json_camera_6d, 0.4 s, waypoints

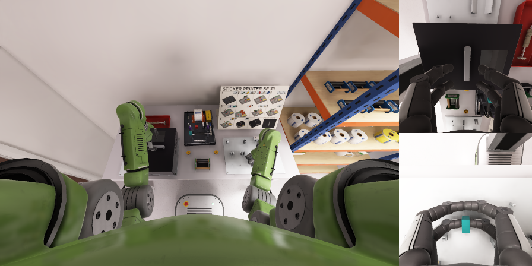R 341 188 828, 1 67 74, -100 3 -1, 0, tips 18 -6 129, 18 4 129, -18 13 130, -18 -13 130. L -252 50 709, 0 50 87, 0 -87 50, 46, tips 18 31 147, 18 -31 147, -18 -31 146, -18 31 147. Base. Head 0 60. Camera 827, 0 -50 -87
{"right": {"position": [0.341, 0.188, 0.828], "rotation": [0.032, 0.742, -0.670, -0.999, 0.029, -0.015], "gripper": 0.000, "thumb": [0.018, -0.006, 0.129], "index": [0.018, 0.004, 0.129], "middle": [-0.018, 0.013, 0.130], "ring": [-0.018, -0.013, 0.130]}, "left": {"position": [-0.252, 0.050, 0.709], "rotation": [-1.000, 0.002, -0.002, -0.003, -0.868, 0.496], "gripper": 0.046, "thumb": [0.018, 0.031, 0.147], "index": [0.018, -0.031, 0.147], "middle": [-0.018, -0.031, 0.146], "ring": [-0.018, 0.031, 0.147]}, "base": [0.000, 0.000, 0.000], "head": [0.002, 1.048]}

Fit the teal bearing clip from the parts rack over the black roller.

{"right": {"position": [0.335, 0.170, 0.802], "rotation": [0.023, 0.748, -0.663, -1.000, 0.022, -0.011], "gripper": 0.000, "thumb": [0.019, 0.007, 0.119], "index": [0.018, -0.018, 0.112], "middle": [-0.018, -0.011, 0.114], "ring": [-0.018, 0.011, 0.114]}, "left": {"position": [-0.252, 0.050, 0.709], "rotation": [-1.000, 0.002, -0.002, -0.003, -0.868, 0.496], "gripper": 0.046, "thumb": [0.018, 0.030, 0.147], "index": [0.018, -0.031, 0.146], "middle": [-0.018, -0.032, 0.146], "ring": [-0.018, 0.032, 0.147]}, "base": [0.000, 0.000, 0.000], "head": [0.001, 1.048]}
